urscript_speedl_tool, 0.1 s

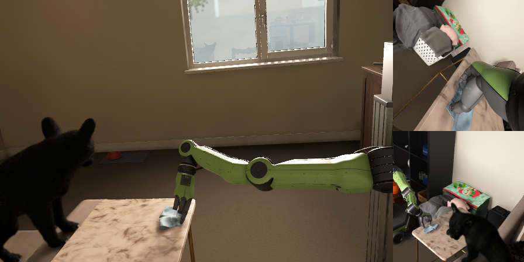R -109 606 1022, -30 95 -1, -1 -1 -100, 39, tips 13 10 124, 15 85 126, 6 43 74, -10 41 66. Camera 1221, -3 29 96, 99 10 0

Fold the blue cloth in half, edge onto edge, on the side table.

speedl(in_tool([0.000, 0.000, 0.000, 0.00, 0.00, 0.00]), a=5)
rq_move(118)
set_thumb([0.000, -0.017, -0.005])
set_index([-0.008, -0.023, 0.005])
set_middle([0.000, 0.000, 0.000])
set_ring([0.000, 0.000, 0.000])
